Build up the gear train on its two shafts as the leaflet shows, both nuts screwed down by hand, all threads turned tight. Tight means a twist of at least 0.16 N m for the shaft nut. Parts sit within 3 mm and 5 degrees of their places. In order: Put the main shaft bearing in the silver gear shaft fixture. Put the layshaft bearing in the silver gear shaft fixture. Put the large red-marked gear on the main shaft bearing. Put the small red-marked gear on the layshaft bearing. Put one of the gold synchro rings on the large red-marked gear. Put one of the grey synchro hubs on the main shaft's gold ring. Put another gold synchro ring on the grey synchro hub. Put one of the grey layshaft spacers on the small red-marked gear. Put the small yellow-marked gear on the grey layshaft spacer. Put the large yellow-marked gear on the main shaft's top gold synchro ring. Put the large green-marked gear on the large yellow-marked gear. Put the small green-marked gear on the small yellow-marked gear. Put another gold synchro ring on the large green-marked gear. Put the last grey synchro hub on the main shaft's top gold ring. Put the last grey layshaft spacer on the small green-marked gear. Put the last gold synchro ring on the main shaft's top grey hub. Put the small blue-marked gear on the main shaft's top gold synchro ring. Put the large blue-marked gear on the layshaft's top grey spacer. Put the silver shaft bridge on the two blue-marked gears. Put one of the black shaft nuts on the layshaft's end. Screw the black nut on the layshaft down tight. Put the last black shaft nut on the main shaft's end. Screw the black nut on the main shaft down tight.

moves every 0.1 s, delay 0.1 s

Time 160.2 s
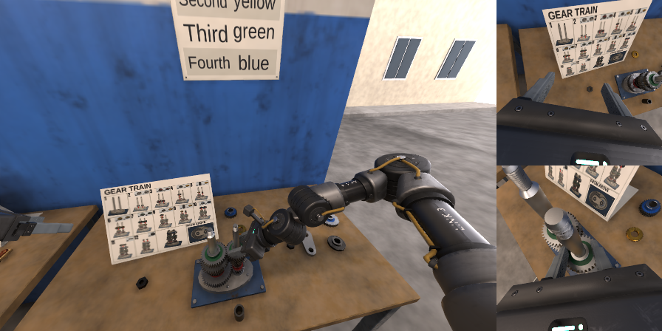C530 R487628335433571523533500595044e592560335 L376587323514577563597500478089e341542224 E489530

R516498501
R529496504
R540498515
R545502527500500500532
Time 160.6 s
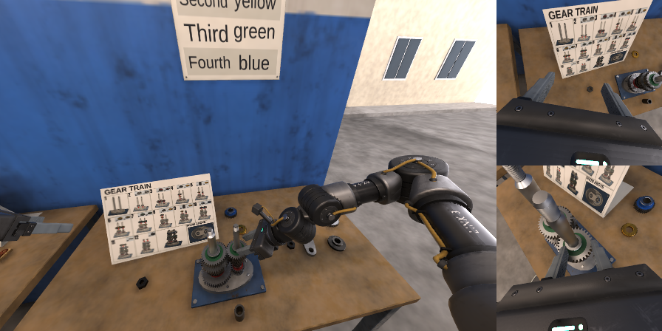C530 R495627337434571523533500595044e599559333 L376587323515576563597500478089e341542224 E489530

R544508535e542504476 Le500500500
R541512539500501500500e533505479
R539514540500505500500e526507482
R538515541500509500500e521508485
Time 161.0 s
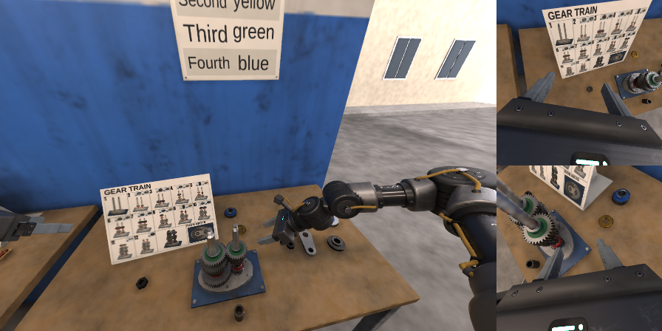C530 R513631351434571524534500594071e616562323 L376587323514577563597500478089e341542224 E489530

R538516540500512500500e515507488
R538517540500513500500e512507490
R536517539500513500500e509508492
R536520540500513500500e505510495
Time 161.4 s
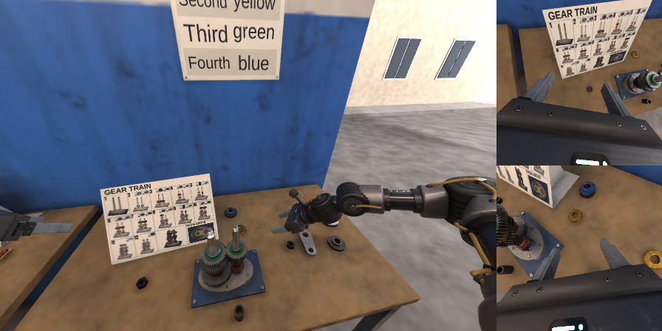C530 R529638368438571534549500587075e623564318 L376587323514576563597500478089e341542224 E489530

R535521541500514500500e500510499
R534521543501514500500
R533520542501513500500
R533520540500512500500
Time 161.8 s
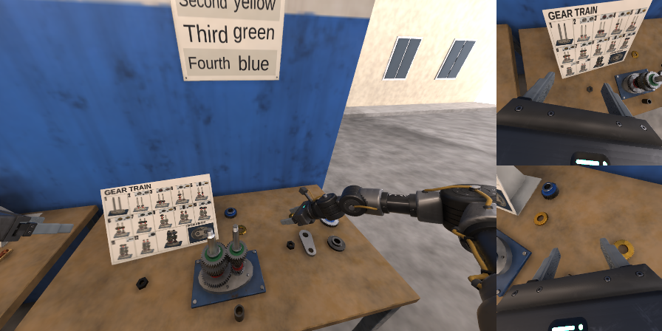C530 R543647386446571546565500576075e624569317 L376588323514577563597500478089e341542224 E489530

R529518537500511500500
R524516534500509499500
R519514527
R513510519501502500500
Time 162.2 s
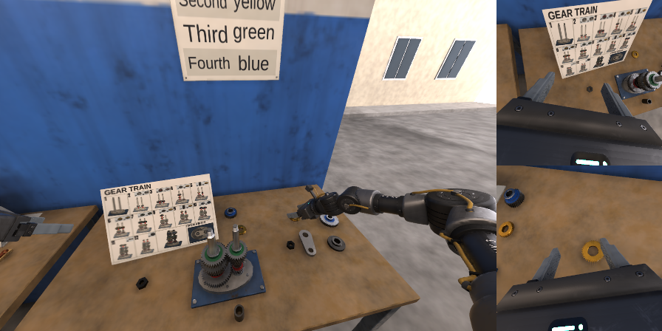C530 R555654401453571552575501567075e620574319 L376588323514577563597500478089e341542224 E489530

R507506509
R502502503
hold
hold
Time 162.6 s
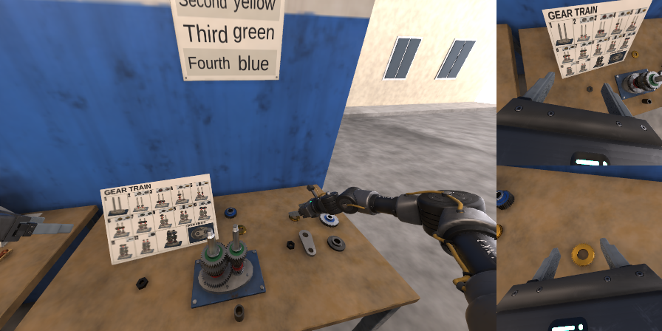C530 R558657405453571553575500566075e618576320 L376588323514577563597500478089e341542224 E489530

R499501500
R500511500
R500520500
R501523500
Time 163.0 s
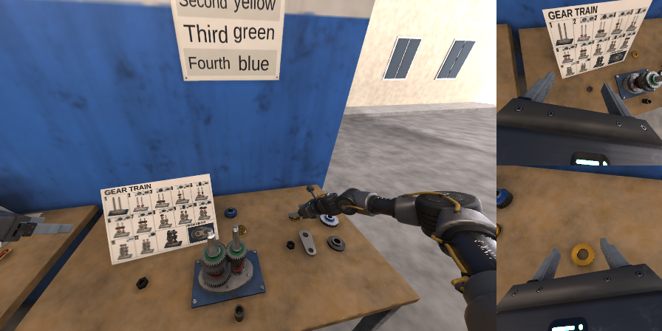C530 R558659405453571553575500566075e617577321 L376588323514577563597500478089e341542224 E489530

R501518501
R501513500
R500508500
R500505499
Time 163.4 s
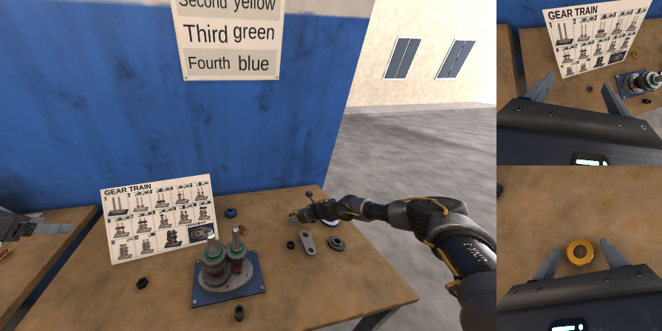C530 R558666405453571553575500566075e615582321 L376588323514577563597500478089e341542224 E489530

R500503499
R500501500
hold
R500500500500500500460
hold
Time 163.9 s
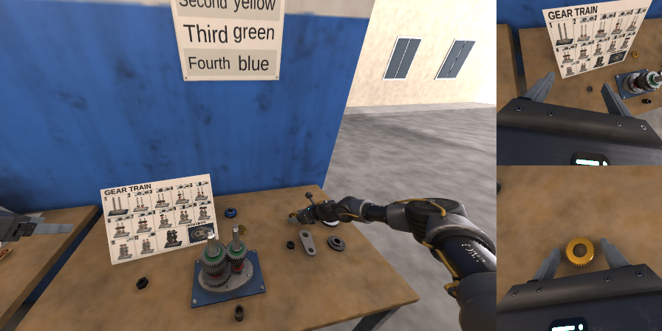C530 R558668405453571553575500566075e614583321 L376588323514577563597500478089e341542224 E489530

hold
hold
hold
hold
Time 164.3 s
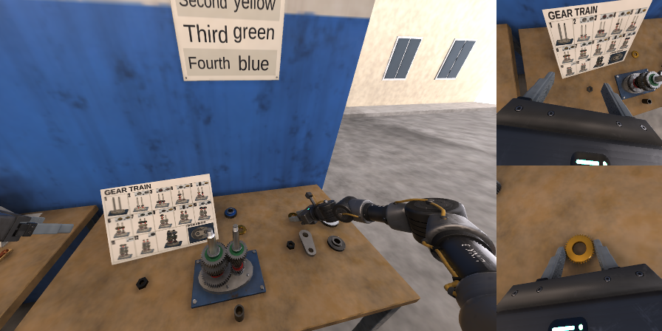C530 R558668405453571553575500566054e614583321 L376588323514577563597500478089e341542224 E489530

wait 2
R496488495
R491477488
R484467480e515477495
R478465471
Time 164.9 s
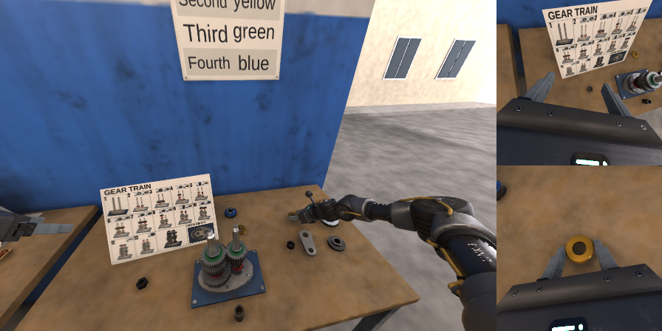C530 R556663402454571553575500566053e617580320 L376588323514577563597500478089e341542224 E489530

R475464467
R475466465
R474467464
R474467466
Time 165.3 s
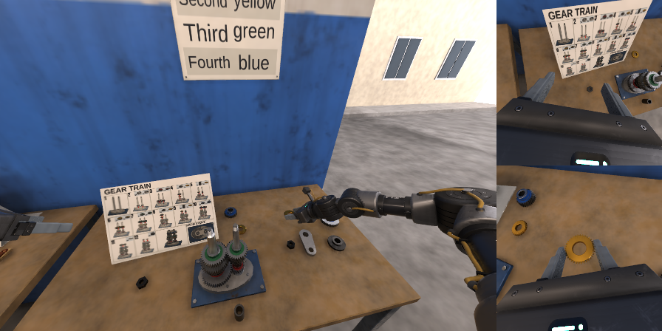C530 R547648389454571554576500566053e623571317 L376587323514577563597500478089e341542224 E489530

R473466467
R472467468
R472466469500501500500e491479508
R472466471499502500500
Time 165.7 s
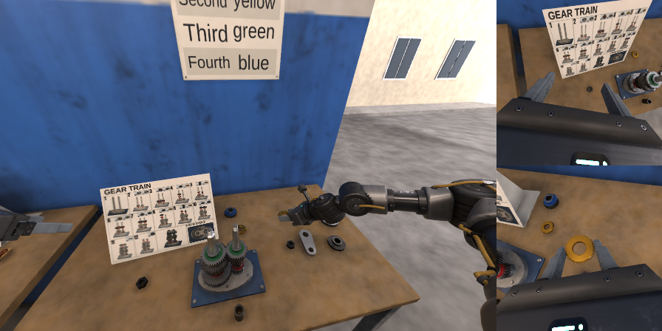C530 R536634375454571554575500566053e624565316 L376587323514577563597500478089e341542224 E489530

R471464472499503500500
R469463473500503500500
R467463473500503500500
R466464474500503500500
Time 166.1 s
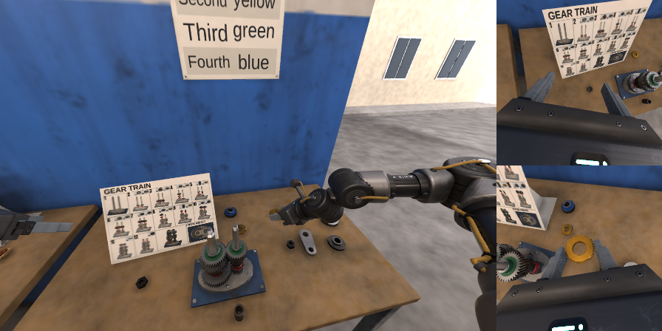C530 R524619363455570555578500563053e616553322 L376587323514577563597500478089e341542224 E489530

R466465476500503499500e447447518
R465466477500503499500
R462467477500504499500
R459470477499504500500
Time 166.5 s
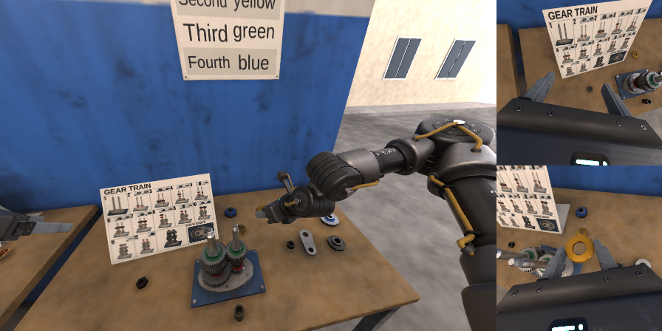C530 R510605353458570557580500560053e595534330 L376587323514577563597500478089e341542224 E489530

R457474478500503500500
R457479478500503500500
R455485478500503500500e431468485
R454492478500503500500e432474482
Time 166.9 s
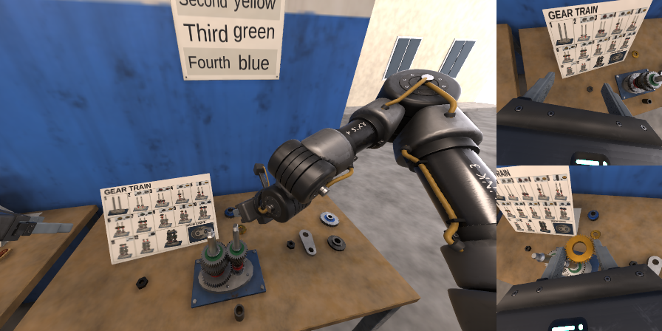C530 R493594344461571559583500556053e567515328 L376587323514577563598500478089e341542224 E489530

R456501479e435479478
R461507481500501500500e442487478
R471512486500501500500e455498486
R482514491500501501500e470507494
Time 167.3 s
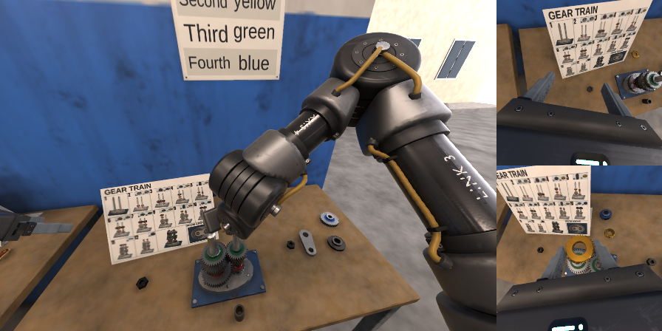C530 R475594335463571560585500553053e540506320 L376587323514577563598500478089e341542224 E489530

R492510497
hold
hold
hold
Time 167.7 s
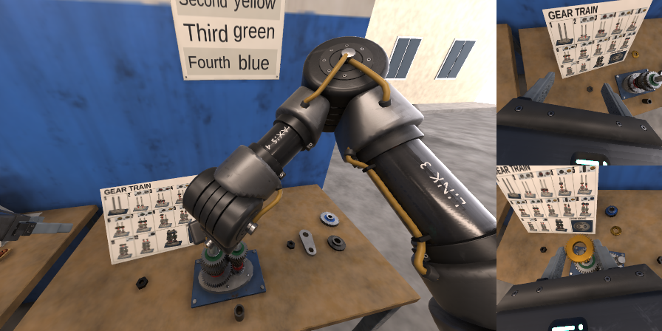C530 R469598333463571560585500552053e531508318 L376587323514577563597500478089e341542224 E489530

hold
R501501497
R503502496
R502503497
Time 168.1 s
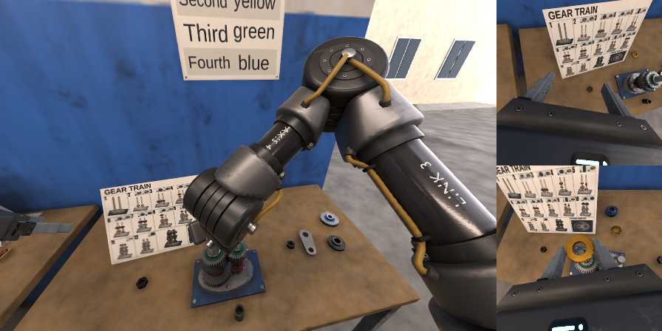C530 R470598332463571560585500552053e531508318 L376587323514577563597500478089e341542224 E489530

R501505499
R500508500
R500510500
R500511500
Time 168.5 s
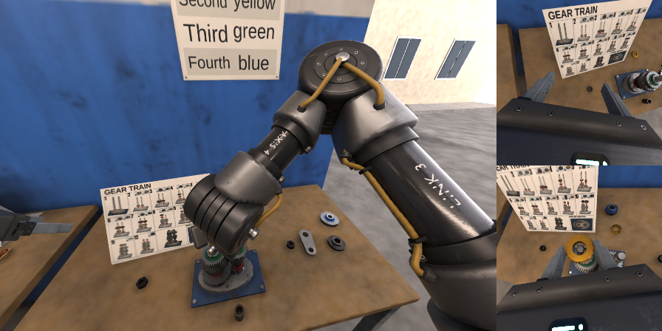C530 R470600332463571560585500552053e530510319 L376587323514577563597500478089e341542224 E489530

R500512500
R501513500
R501514499
R501518499
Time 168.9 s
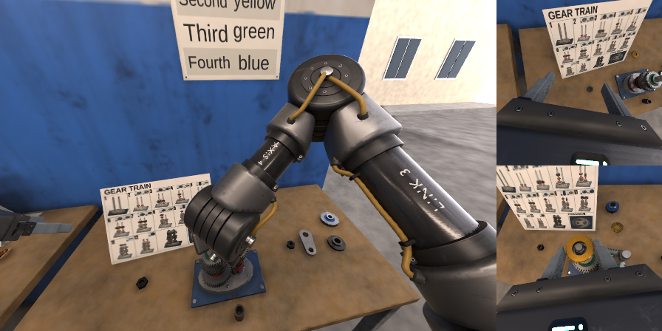C530 R470605332463571560585500552053e527514320 L376587323514577563597500478089e341542224 E489530

R500522500
R500527500
R500529500e485522504
R500527499
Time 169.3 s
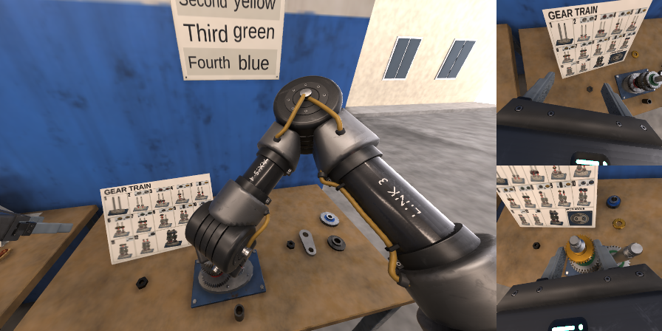C530 R470614332463571560585500552053e523521322 L376587323514577563597500478089e341542224 E489530

R500523499
R500517499
R500511499
hold
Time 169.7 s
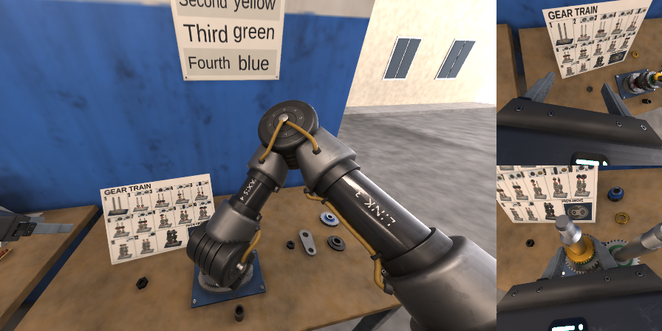C530 R470625331463571561585500552053e518530324 L376587323514577563597500478089e341542224 E489530

R500502499
R500502499
hold
hold
R500500500500500500500
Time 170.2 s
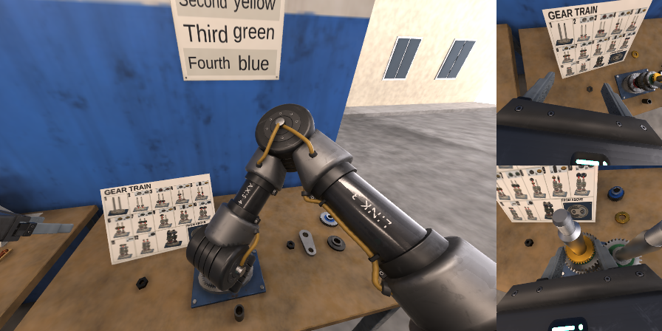C530 R470626331463570561585500552053e517530324 L376587323514577563597500478089e341542224 E489530

hold
hold
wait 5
R500500500500500500514
hold
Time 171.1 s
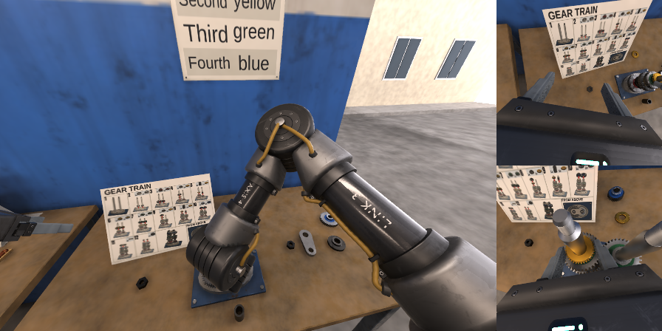C530 R470626331463570561585500552053e517530323 L376587323514577563597500478089e341542224 E489530

hold
hold
R502499498
R508495489499500500500
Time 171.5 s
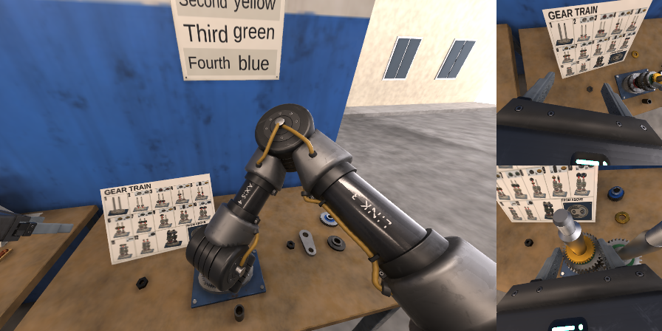C530 R470626331463570561585500552067e517530323 L376587323514577563597500478089e341542224 E489530

R517491480498500500500
R531489478498500499500e491479484
R542492484499500499494e491474482
R548499501499500498500e512485500
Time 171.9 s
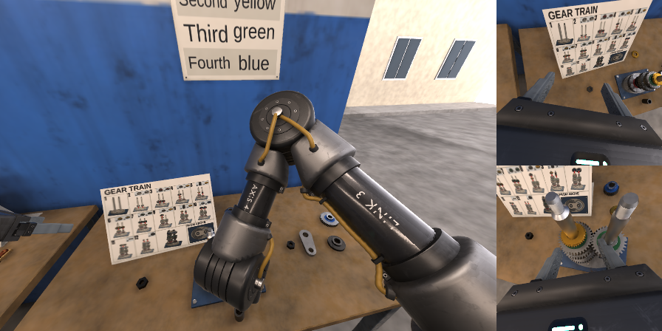C530 R480622324463572559585500552067e515525320 L376587323515577563597500478089e341542224 E489530

R550506516498500498500e533486512
R550509525497501498500e551481516
R547507527498501499500e574489526
R546507526498500499500e606511537
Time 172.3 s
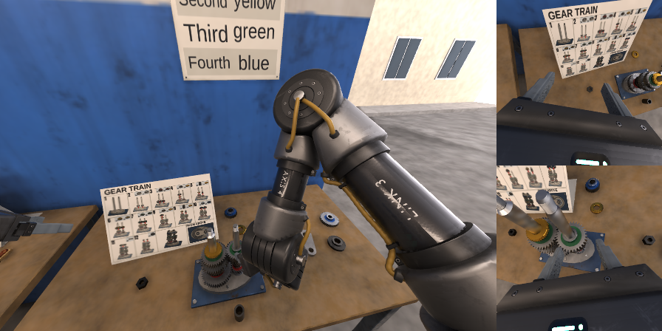C530 R500624330465574558586500552061e525517321 L376587323515577563597500478089e341542224 E489530

R547508525497500499500
R548509525497500498500
R548509525
R547508524498499499500e619553481
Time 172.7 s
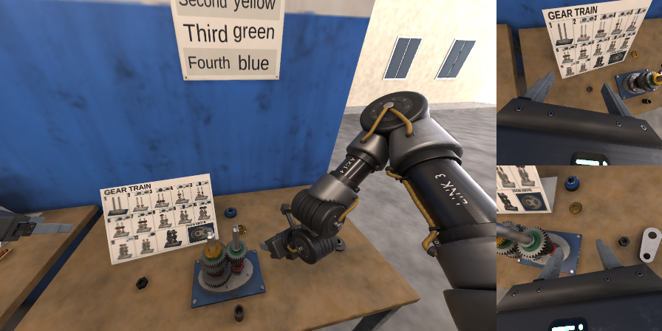C530 R519627341467577555586500552061e572526333 L376587323514577563597500478089e341542223 E489530

R548508525497500498500e609554468
R550508525e583539462
R550509523498500499500e566530459
R548508520498499499500e554526459
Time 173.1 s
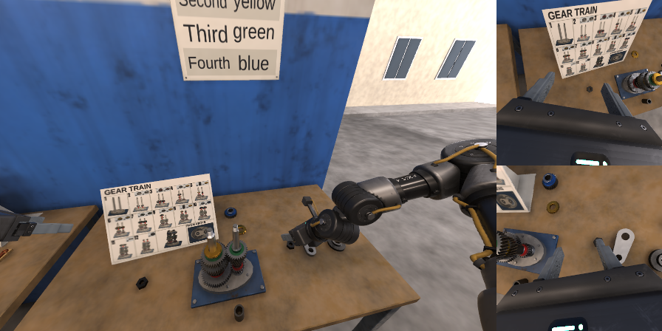C530 R539631352468579552586500552061e615545322 L376587323515577563597500478089e341542224 E489530

R549508518498500498500
R550510516498500498500
R550512515498500499500
R550515513498500499500
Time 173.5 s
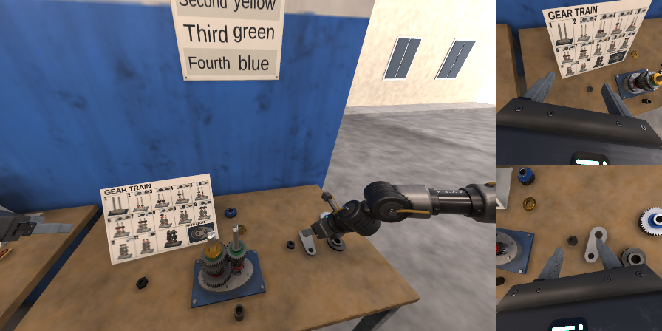C530 R560635359470582549585500552061e634554306 L376587323515576563597500478089e341542224 E489530

R550518511498500499500
R550521510498500498500
R548523509
R542526507498500499500
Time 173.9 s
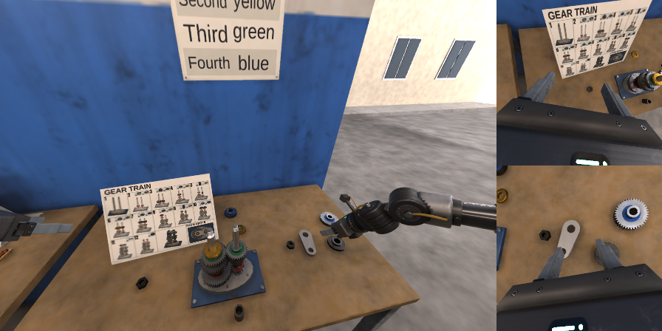C530 R581643364471583547585500552061e643559294 L376587323514576563597500478089e341542224 E489530

R535527505
R524525504499501499500
R514521503
R506512502
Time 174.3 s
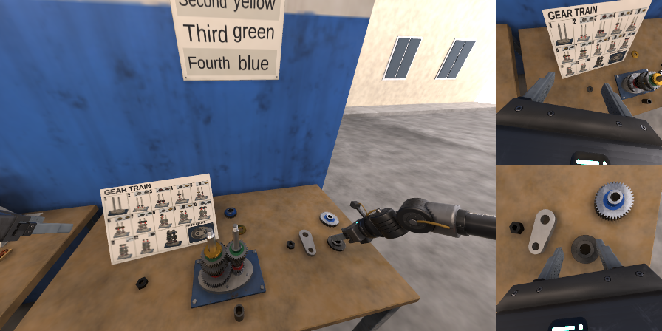C530 R594654366472585545585500552061e645563290 L376587323514577563597500478089e341542224 E489530

R502505500
R500500500500500500500
hold
hold
R499508500
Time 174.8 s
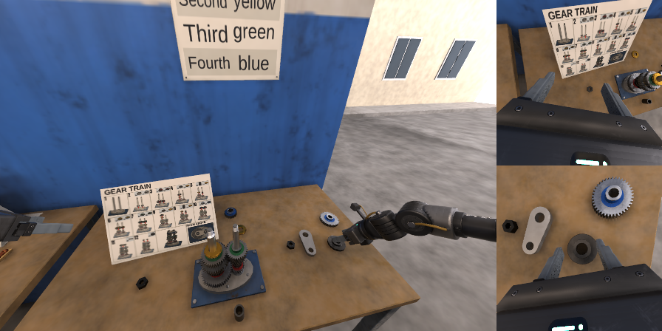C530 R595656366472585545585500552061e645564291 L376587323514577563597500478089e341542224 E489530

R499515501
R500517501
R500512501
R500509500
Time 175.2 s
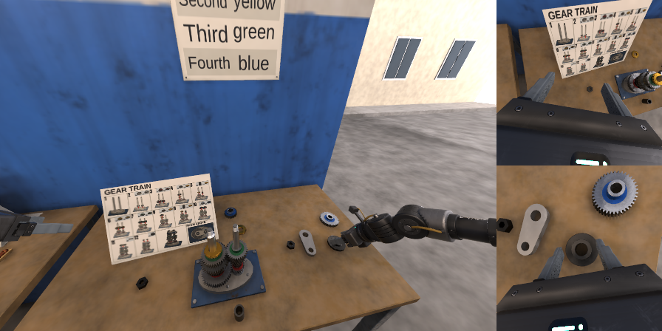C530 R595661366472585545586500552061e644566293 L376587323514577563597500478089e341542224 E489530

R500507500
R500505500
R500503501
hold
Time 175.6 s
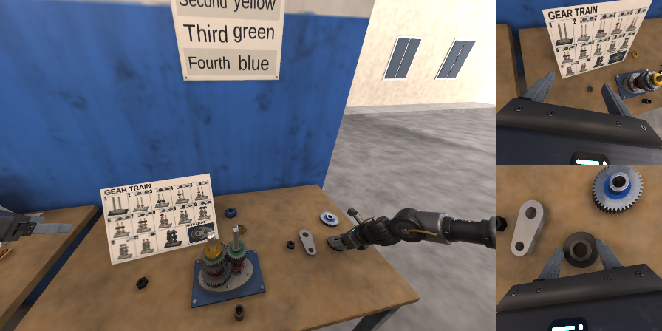C530 R595664367472585545586500552061e643567294 L376587323514577563597500478089e341542224 E489530

hold
R500500500500500500460
hold
hold
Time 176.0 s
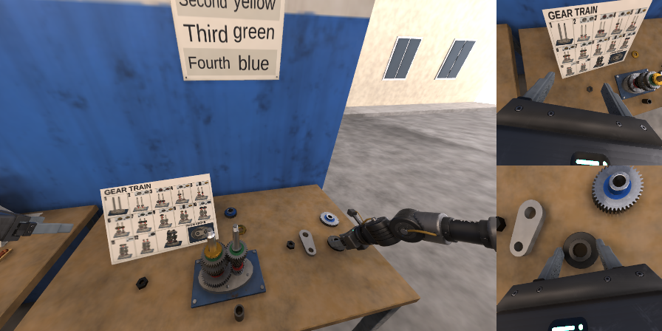C530 R595664367472585545586500552056e643567294 L376587323514577563597500478089e341542224 E489530

hold
hold
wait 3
R492494498
R483488497
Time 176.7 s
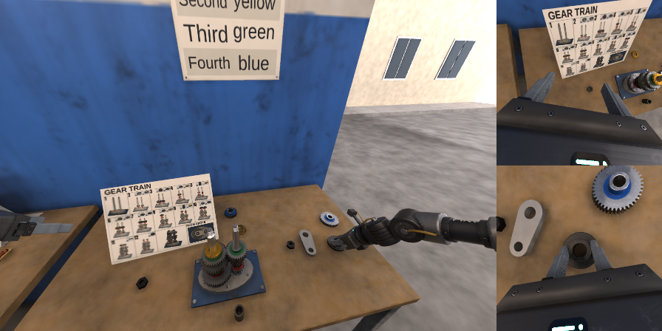C530 R595664367472585545586500552041e643567294 L376587323514577563597500478089e341542224 E489530

R471480497
R462474495
R456470493
R455469491e490487517
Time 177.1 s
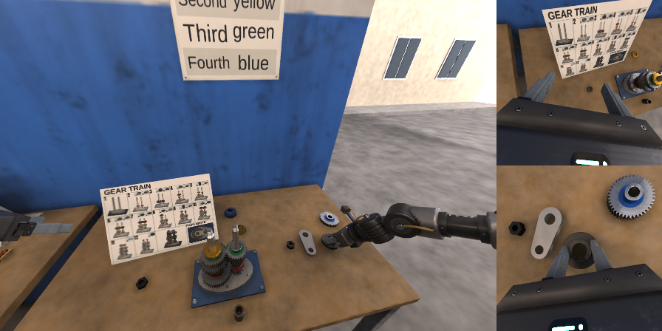C530 R584657365473585545586500552041e641565296 L376587323514577563597500478089e341542224 E489530

R454467490e486483521
R455466490
R455466491
R454466491
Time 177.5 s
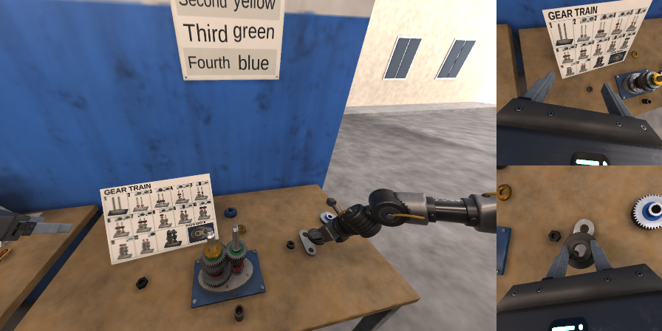C530 R565644361473585545586500552041e636559304 L376587323514577563597500478089e341542224 E489530

R455466490
R457466489
R457465488e460467528
R457465487e456464526
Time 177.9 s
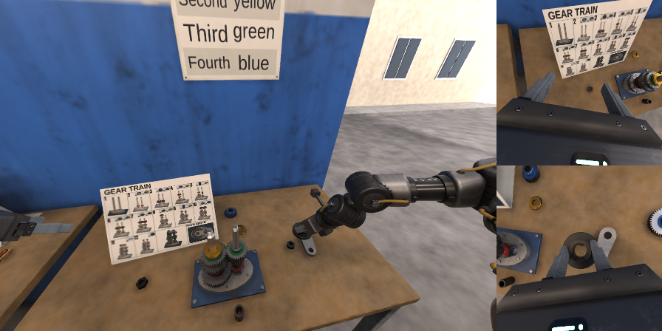C530 R547630357472585545586500552041e624550316 L376587323514577563598500478089e341542224 E489530

R457466487e454463522
R458467488e453463517
R459465488e452461512
R460464486e453460506
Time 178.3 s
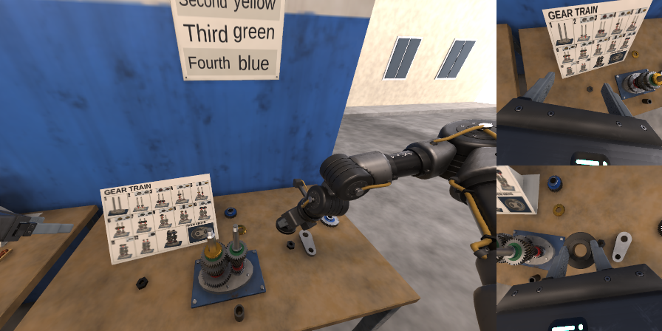C530 R529616352472585545586500552041e605535325 L376588323514577563598500478089e341542224 E489530

R459465485e453462502
R457466485e452464499
R457467485e452466495
R455468483e452467491
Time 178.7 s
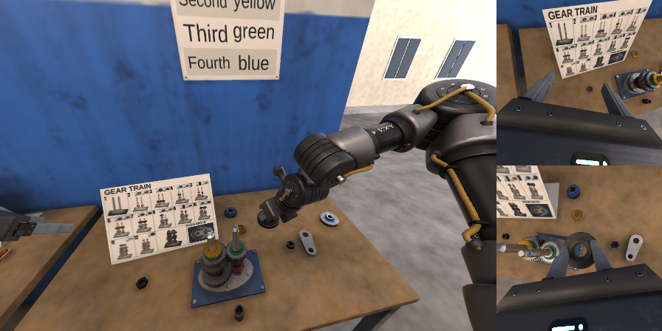C530 R512602346473585545586500552041e585519327 L376587323514577563598500478089e341542224 E489530

R455472482e453472490
R454477483e453477489
R453485484e450484490
R452493485e449492492
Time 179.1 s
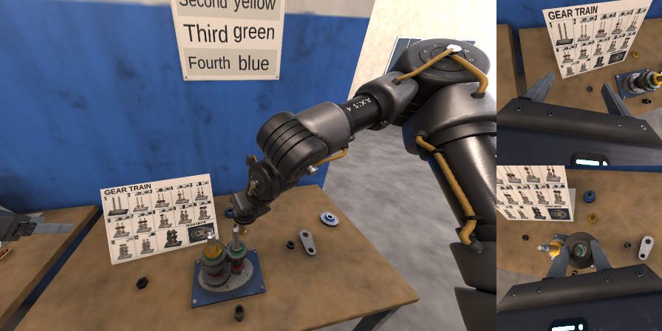C530 R493591339473585545586500552041e565506323 L376587323514577563598500478089e341542224 E489530

R456503488e453500495
R463511490e458506497
R475514493e469509499
R484513496e479508500
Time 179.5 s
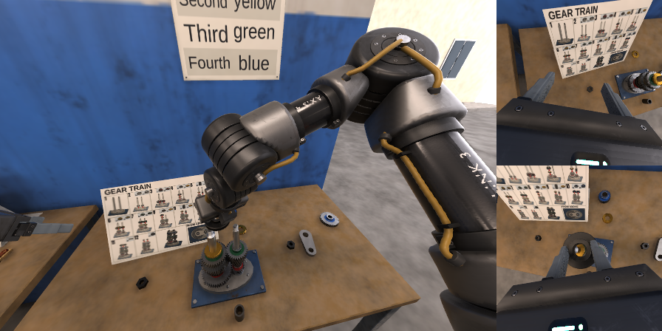C530 R474591334473585545586500552041e545506321 L376588323514577563598500478089e341542224 E489530

R493508498
R498502499
hold
hold
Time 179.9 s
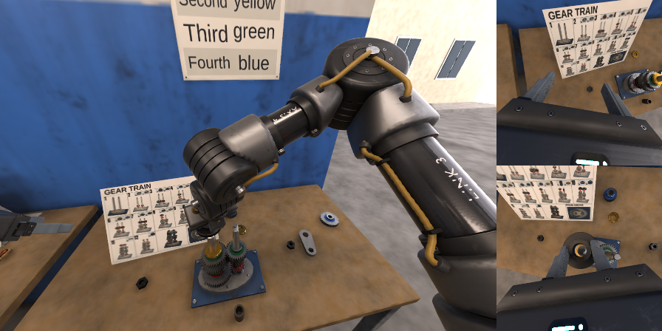C530 R470595333472585545586500552041e539508321 L376587323514577563597500478089e341542224 E489530

hold
R501501500
R501505500
R500507499
R499508499
